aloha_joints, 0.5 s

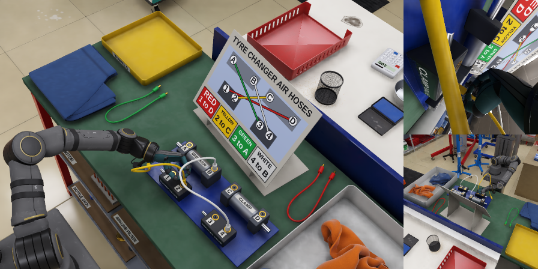R joints 108 -64 120 99 -40 47 43, 520 -2 89, -12 -96 -25, 99 -13 3, 0, tips 15 30 91, 16 44 92, 5 38 53. Torso joints 532. Base. Camera 36 -594 1315, 41 45 -80, 77 -63 4
[1.886, -1.115, 2.095, 1.734, -0.704, 0.822, 0.746, 0.00, 0.015, 0.030, 0.091, 0.016, 0.044, 0.092, 0.005, 0.038, 0.053, 0.532, 0.000, 0.000, 0.000]

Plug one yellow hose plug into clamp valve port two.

[1.888, -1.114, 2.095, 1.730, -0.704, 0.824, 0.743, 0.01, 0.015, 0.037, 0.088, 0.018, 0.037, 0.088, 0.005, 0.038, 0.053, 0.532, 0.000, 0.000, 0.000]
